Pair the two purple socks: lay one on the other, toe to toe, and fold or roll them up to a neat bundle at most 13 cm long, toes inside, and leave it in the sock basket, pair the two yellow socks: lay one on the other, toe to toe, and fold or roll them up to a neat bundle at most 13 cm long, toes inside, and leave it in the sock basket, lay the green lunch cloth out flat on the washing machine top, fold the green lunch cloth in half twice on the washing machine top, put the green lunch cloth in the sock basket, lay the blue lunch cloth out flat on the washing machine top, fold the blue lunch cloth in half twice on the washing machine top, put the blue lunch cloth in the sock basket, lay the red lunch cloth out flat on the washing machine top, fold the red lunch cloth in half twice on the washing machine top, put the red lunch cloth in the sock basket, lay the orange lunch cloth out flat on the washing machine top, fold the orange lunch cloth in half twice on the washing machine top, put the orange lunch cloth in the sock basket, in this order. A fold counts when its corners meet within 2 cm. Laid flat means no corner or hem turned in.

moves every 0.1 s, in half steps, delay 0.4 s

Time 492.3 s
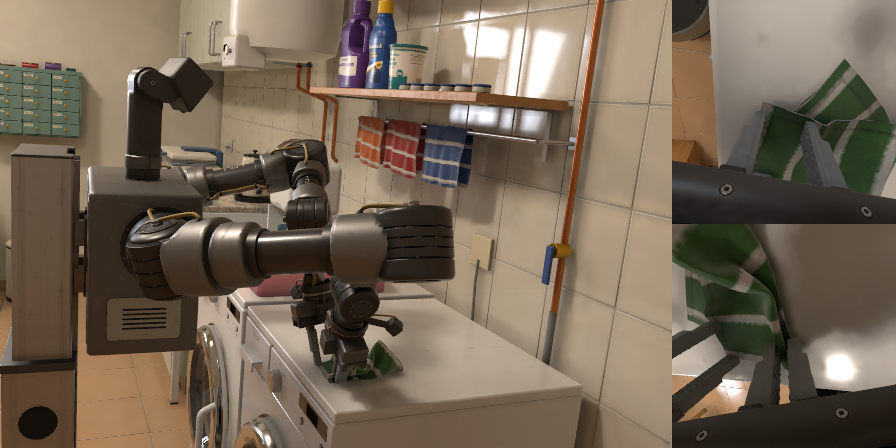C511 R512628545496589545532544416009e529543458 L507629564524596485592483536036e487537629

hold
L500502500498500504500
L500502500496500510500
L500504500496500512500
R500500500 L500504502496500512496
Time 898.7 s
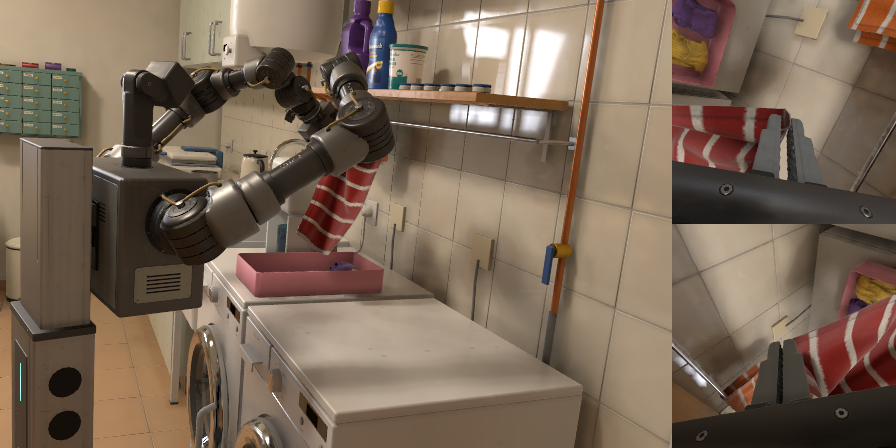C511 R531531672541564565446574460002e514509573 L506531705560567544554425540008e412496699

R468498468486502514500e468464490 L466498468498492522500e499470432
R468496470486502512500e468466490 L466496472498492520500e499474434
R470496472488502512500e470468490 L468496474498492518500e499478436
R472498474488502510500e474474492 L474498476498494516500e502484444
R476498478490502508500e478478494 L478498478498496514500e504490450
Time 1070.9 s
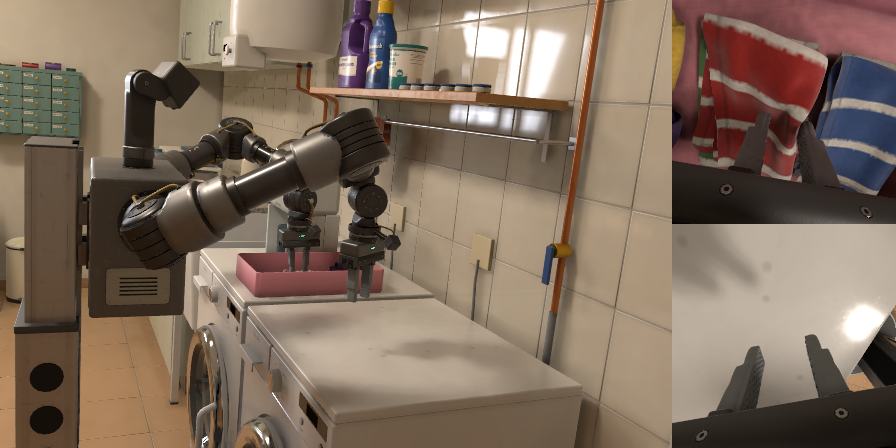C511 R521603593500600500443500418041e510517534 L484623708504600502406504465028e430532733

L500484500
L502480500
L506476500500500500504
L512468500
L518464500
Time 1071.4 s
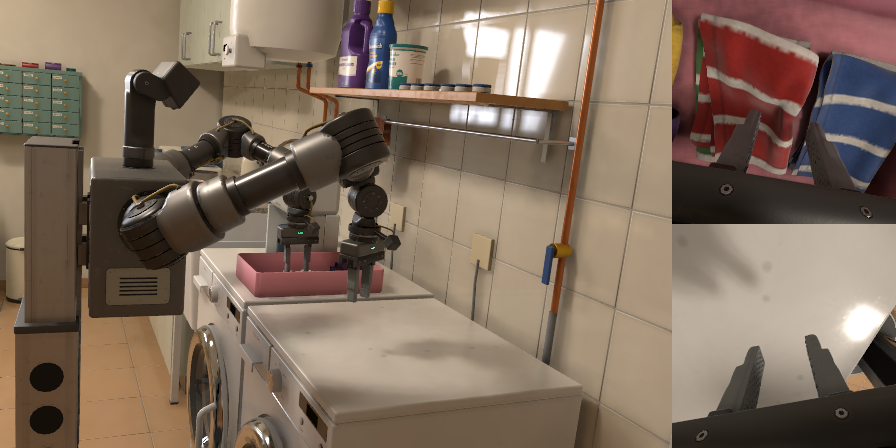C511 R521603593500600500443500418041e510517534 L483620708504600501406504465045e429530733

L522462500
L522462502500500500504
L522464502
L520468500
L514476500
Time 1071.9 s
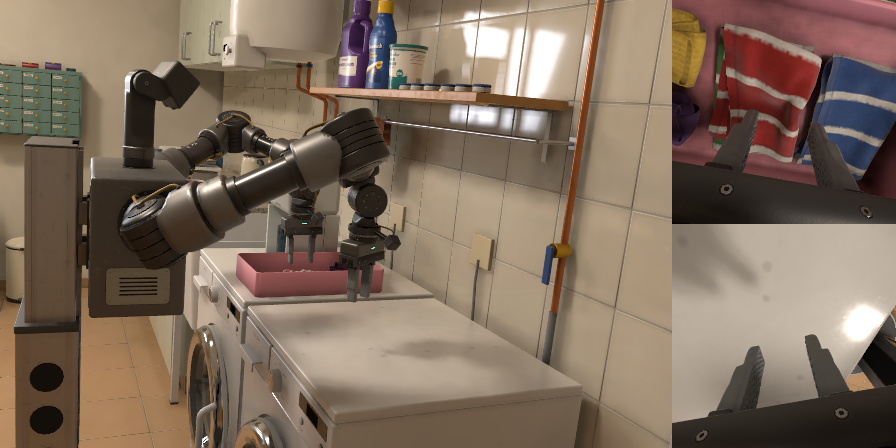C511 R521603593500600500443500418041e510517534 L486612708504600501406504465049e429526730

L510484500
L506490500
L502496500500500500503
hold
hold
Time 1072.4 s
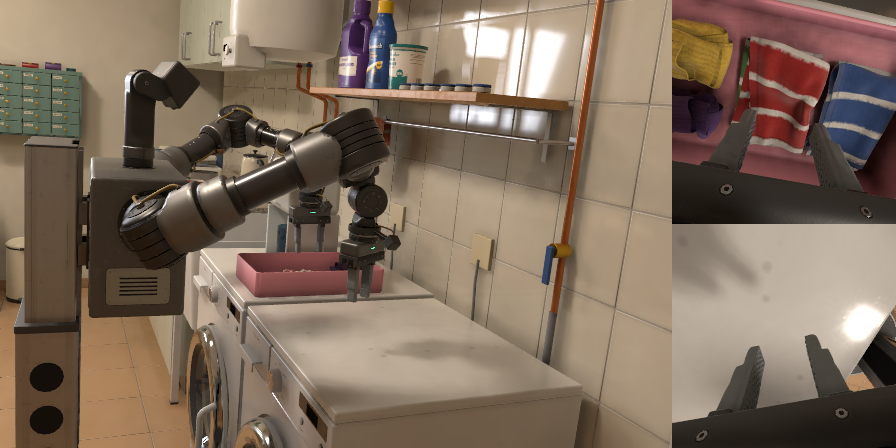C511 R521604593500600500443500418041e510517534 L490605708504600501406504465053e431522727

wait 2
L502502504
L506504510500500500505
L512508518
L516512522500500500508
L520514528
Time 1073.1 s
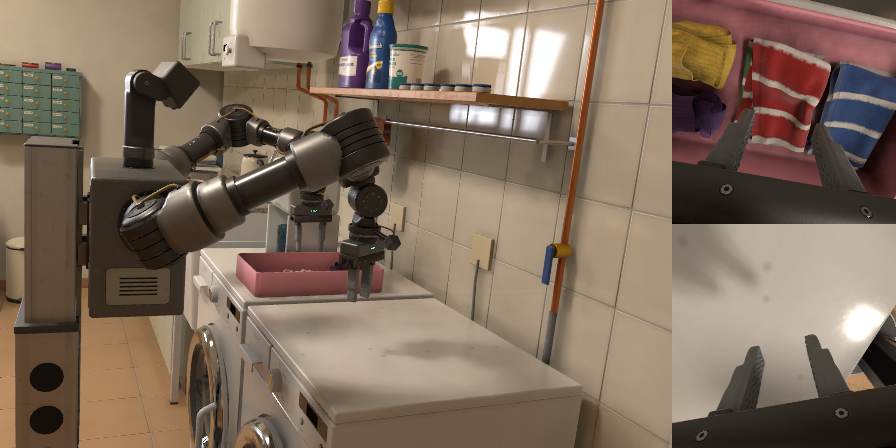C511 R521603593500600500443500418041e510517534 L491605709504600501406504465056e432522727

L520514530502500500503
L520512528
L518512526500500500503
L514510520
L508506514
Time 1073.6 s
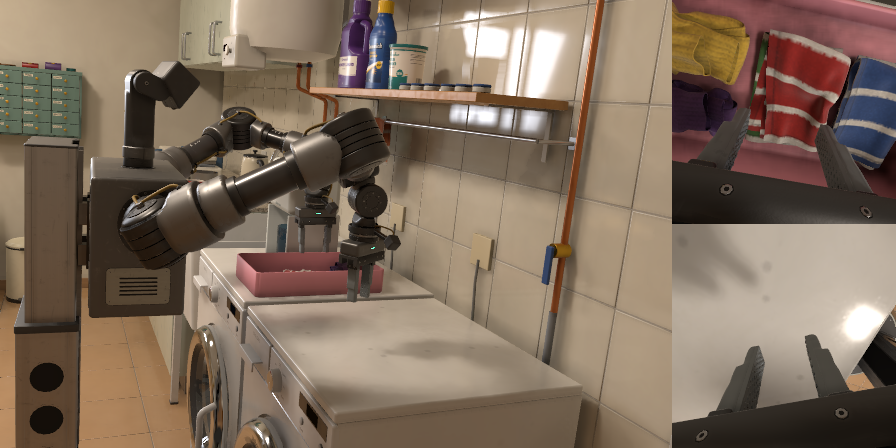C511 R521604593500600500443500418041e510517534 L495608714503600501406503465067e433524727

L504502506
hold
hold
L496502502500500502508
L490504504500500504516
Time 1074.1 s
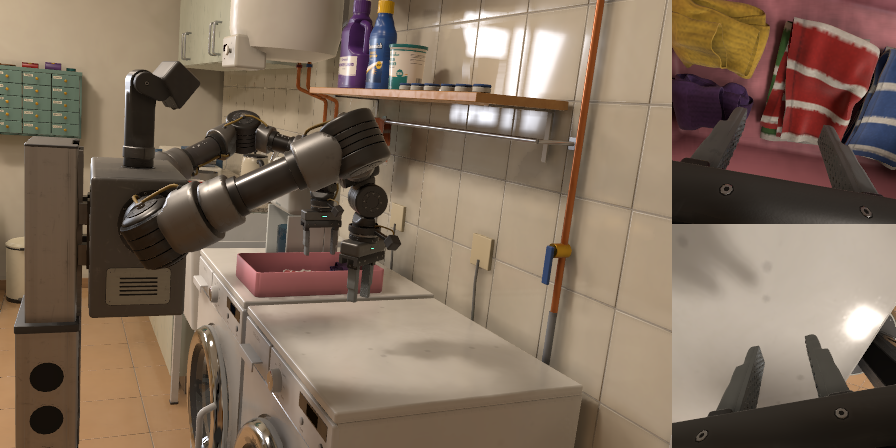C511 R521604593500600500443500418041e510517534 L498610719503600501406503465070e436526726

L482510506498500506500
L474514506498500506514
L468518508496500508500
L466520508496500510508
L470522508496500510500
L474522508496500510508
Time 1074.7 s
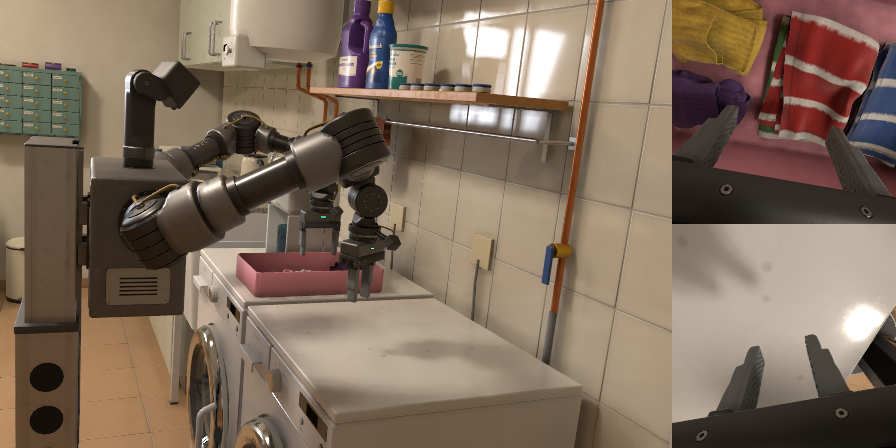C511 R521604593500600500443500418041e510517534 L496611720500600500406500465092e436527727

L478520506
L484518504498500504500
L492518502
L498520500500500502500
L500522500
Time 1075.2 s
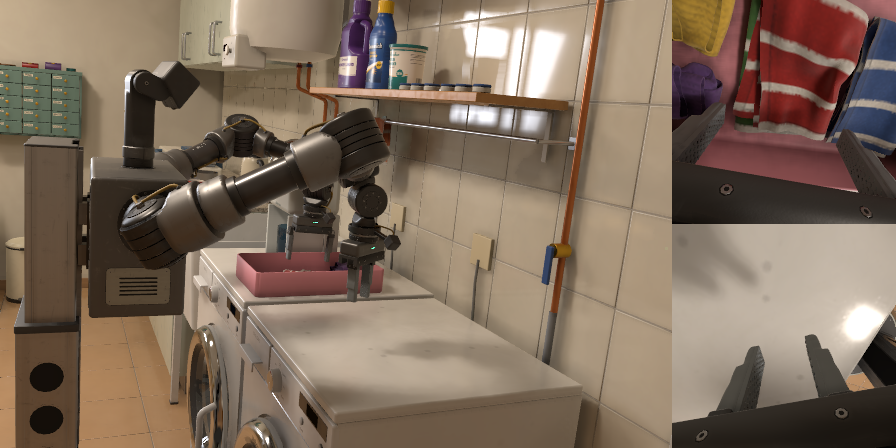C511 R521604593500600500443500418041e510517534 L488617722492600497406492466110e434530729

L500520500e504504498
L500518500
L500516498
L500514500
L500510500
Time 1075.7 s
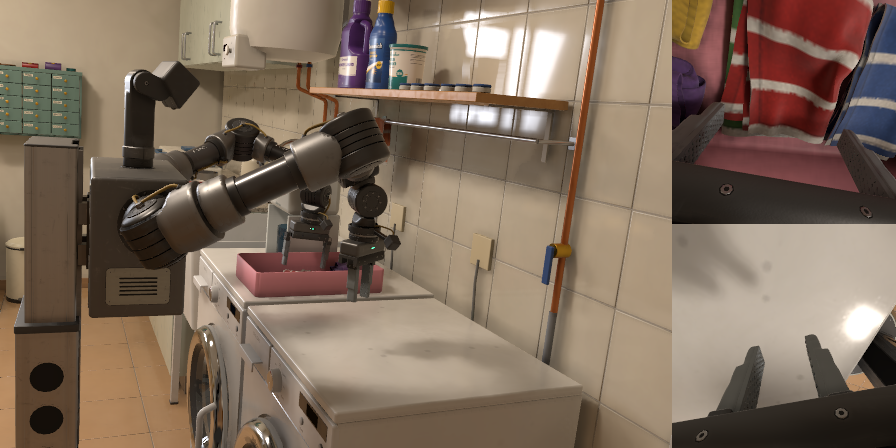C511 R521604593500600500443500418041e510517534 L487622722491600497407490466110e435533730

hold
hold
hold
L500500500
L502502500500500500494
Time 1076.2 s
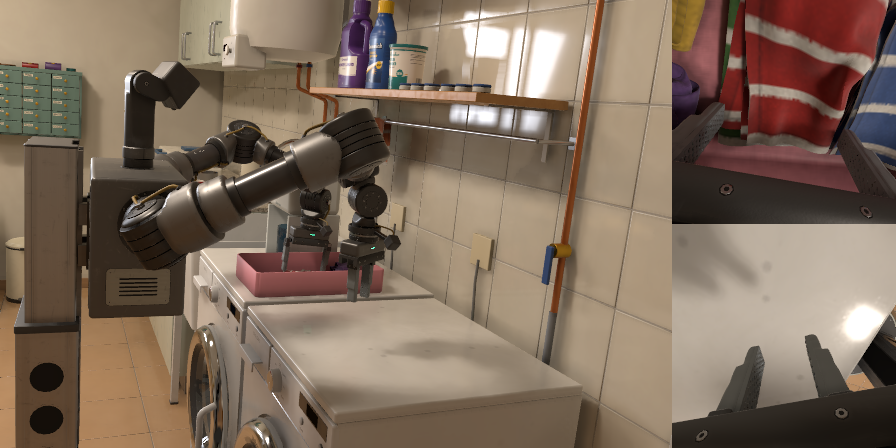C511 R521604593500600500443500418041e510517534 L487625722491600497407490466110e436534730

L502502502
L504500502500500500496
L504498502500500502500
L504498500500500502494
L504500502
L504500502500500500497
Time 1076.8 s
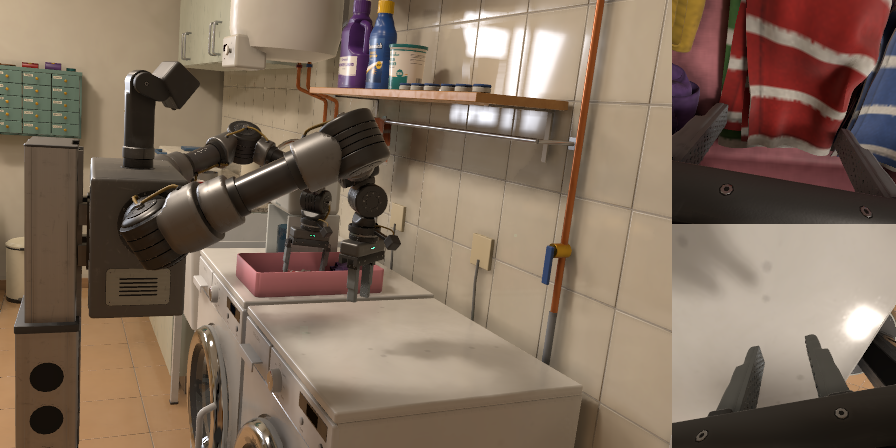C511 R521604593500600500443500418041e510517534 L487626722491600497407490466101e436534730

L506500502500500502500
L506500502498500502497
hold
L504500500500500500497
hold
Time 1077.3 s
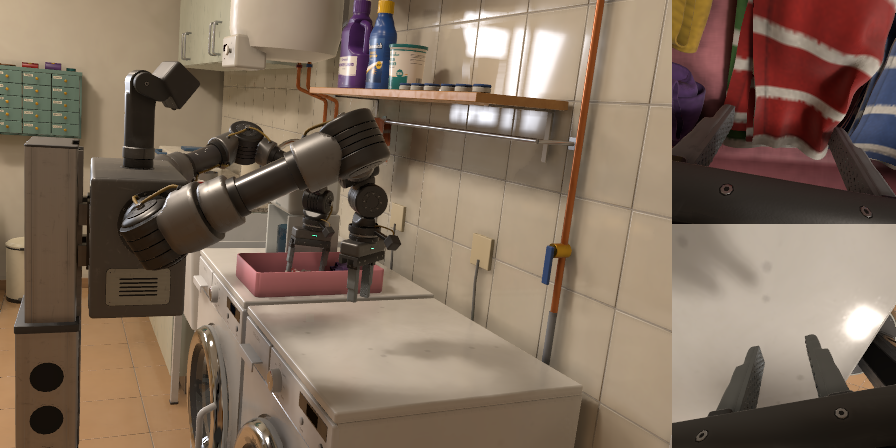C511 R521604593500600500443500418041e510517534 L489625723490599496407489466092e438534728

hold
L500500502
hold
hold
hold
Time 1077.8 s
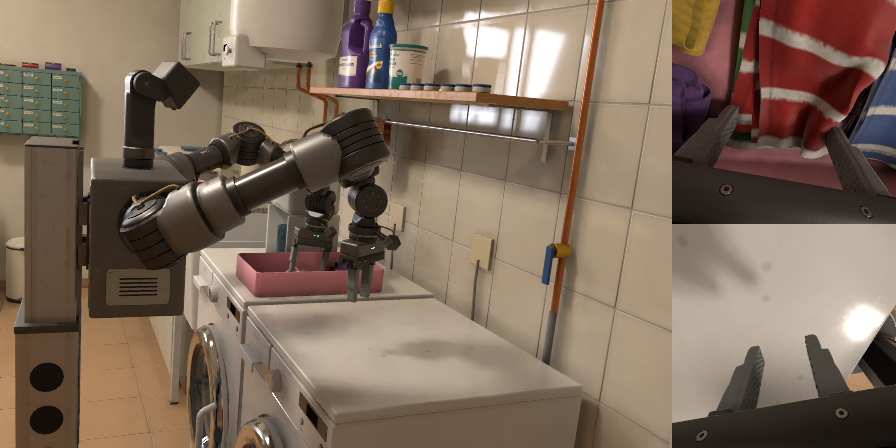C511 R521603593500600500443500418041e510517534 L490626723489599496407488466086e439535727

L498498498500500500508
L494498498500500500515
L492498496500500498500
L490500496500500498518
L490498496502500498500
L492498496502500498500
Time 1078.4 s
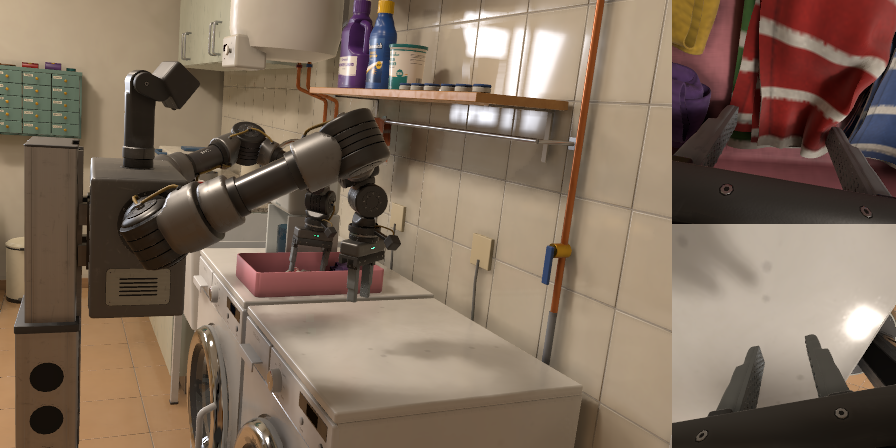C511 R521604593500600500443500418041e510517534 L489625723489599496407488466090e439534728

L496492498
L498488498
L500480498
L500476496
L502476494
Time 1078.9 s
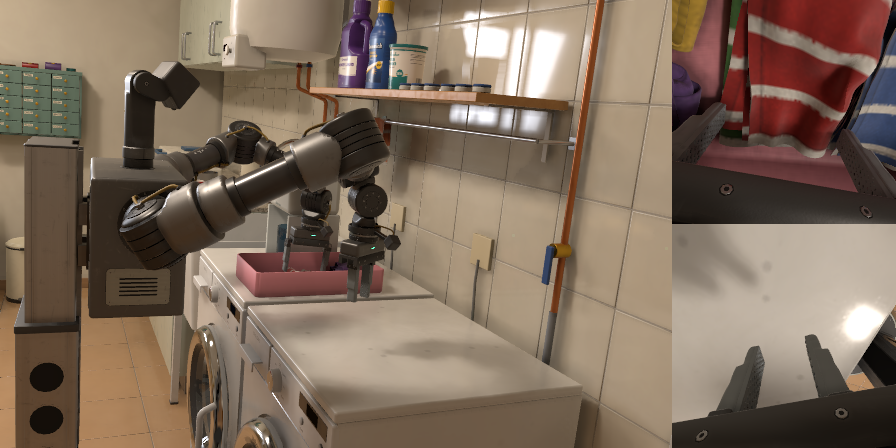C511 R521604593500600500443500418041e510517534 L487625722491600497407490466108e436534729

L502478492500500500490
L500484490
L498486488500500498481
L496490482500500496500
L492490478502500496488
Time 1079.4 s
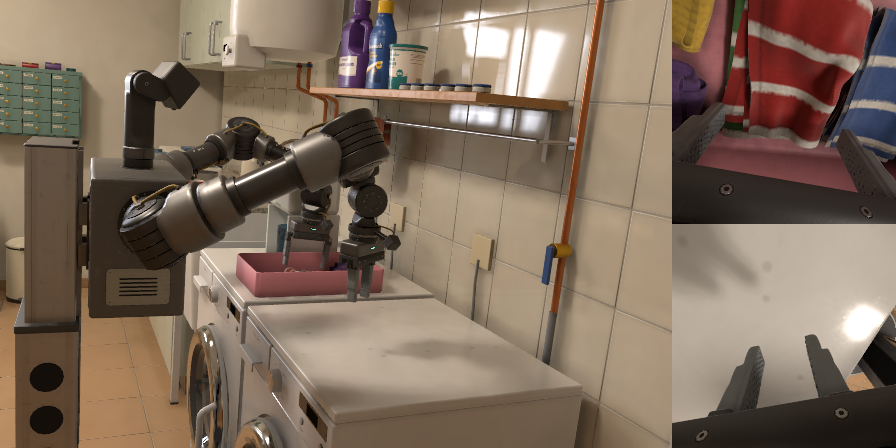C511 R521603593500600500443500418041e510517534 L487620721491600497407490466108e435531729

L488490472502500496500
L488490470502500494491
L486492470502500494500
L486494472502500494490
L488494472502500494500
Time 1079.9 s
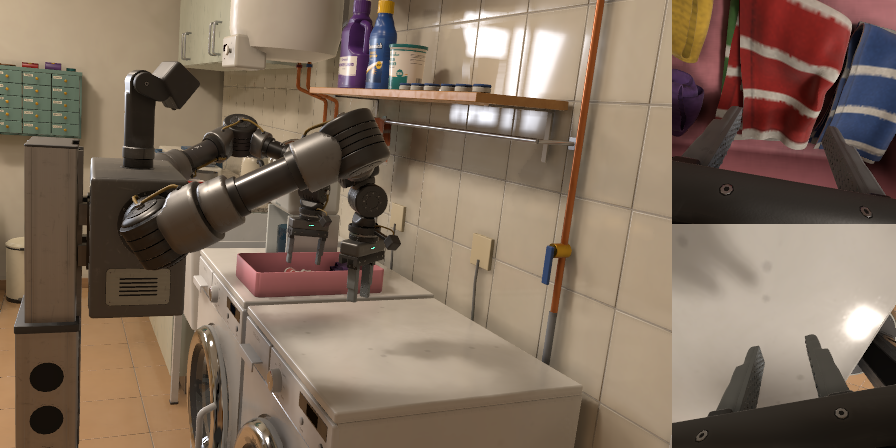C511 R521603593500600500443500418041e510517534 L486617717493600498406493465079e433529729

L490496476502500494491
L492496482
L494498488
hold
hold
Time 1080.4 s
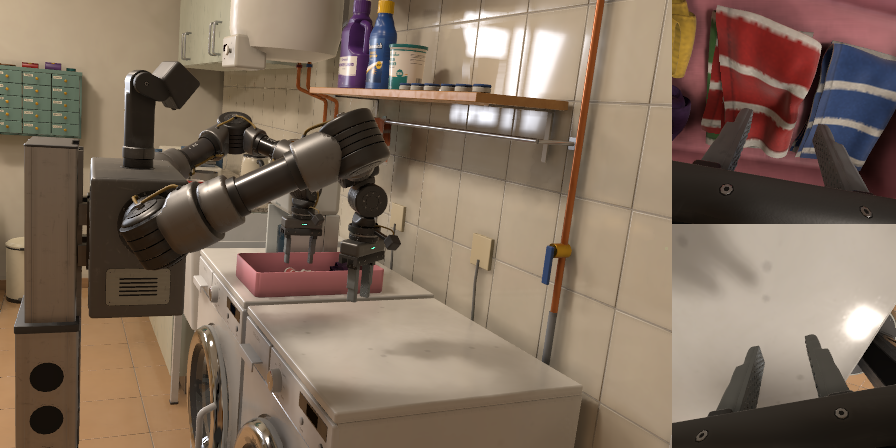C511 R521603593500600500443500418041e510517534 L483615709499600500406499465051e429528731

hold
L498504498498500502500
L498510496498500506497
L498516496496500512500
L500520496494500514500
L498522494494500514500
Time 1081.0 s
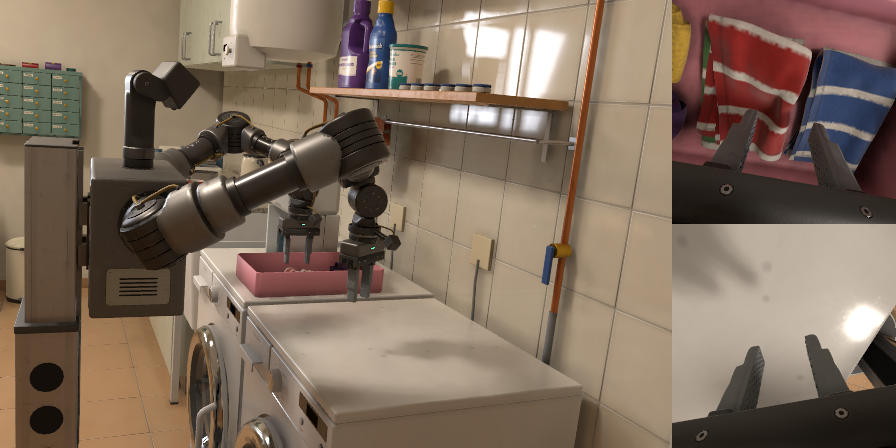C511 R521603593500600500443500418041e510517534 L482615708499600500406499465051e429528732

L498522496496500512500
L498518498496500510500
L498516500498500508497
L500516500498500506500
L500516500
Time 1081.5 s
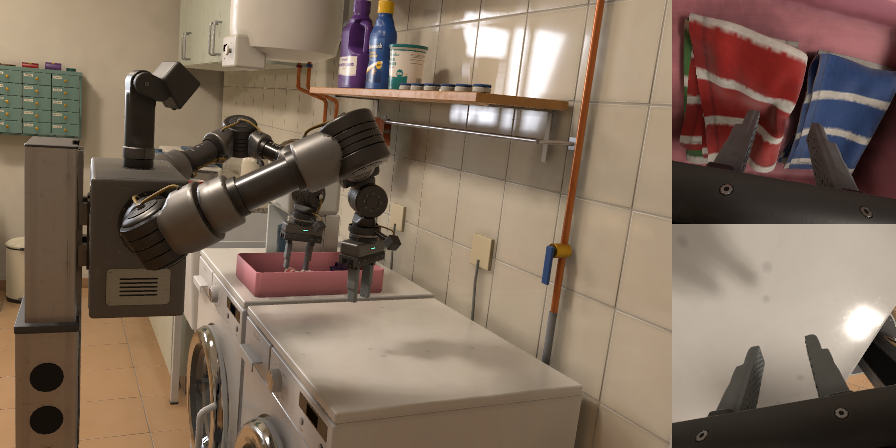C511 R521604593500600500443500418041e510517534 L482620707488599496407488466048e435530729

L502512500498500504500
L502508500498500504492
L504504500498500504500
L504502502498500504493
L508500504498500506500
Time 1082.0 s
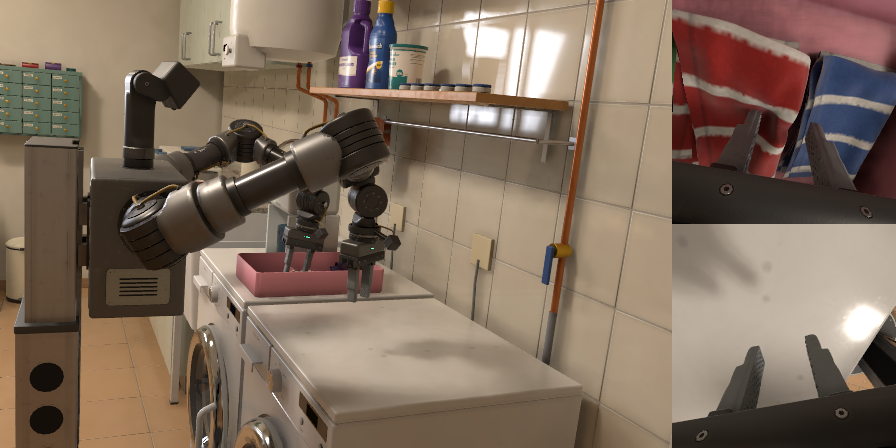C511 R521604593500600500443500418041e510517534 L482624707483598494408482466045e438533728

L508502504498500506493
L510502502
L508500502500500504490
L508500504500500502490
L508500504500500498497
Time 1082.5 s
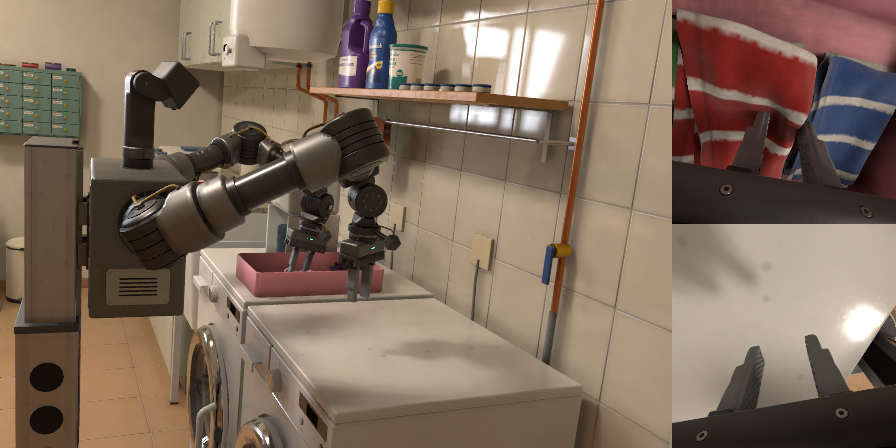C511 R521603593500600500443500418041e510517534 L483625707479597492409477466023e442534725

L508500502502500496500
L506498502504500494497
L504500502504500490500
L502500502504500486500
L502500502506500486500
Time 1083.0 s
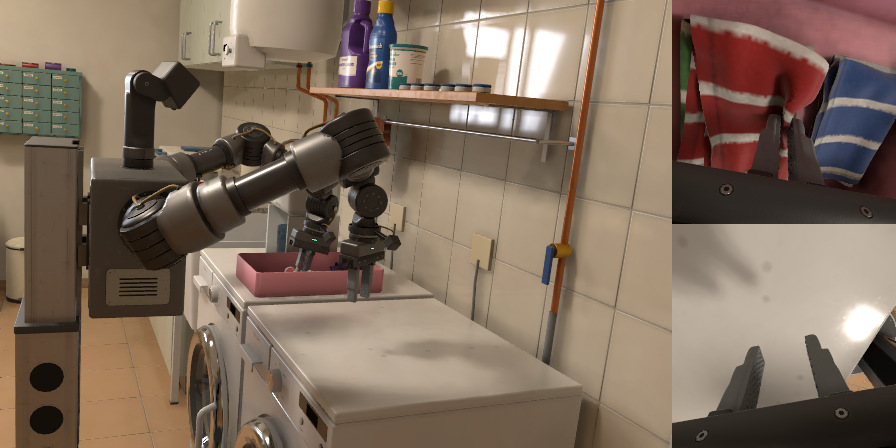C511 R521604593500600500443500418041e510517534 L485625708478597492409477466009e443534724

L504500502504500486500
hold
hold
hold
L500500500502500500500
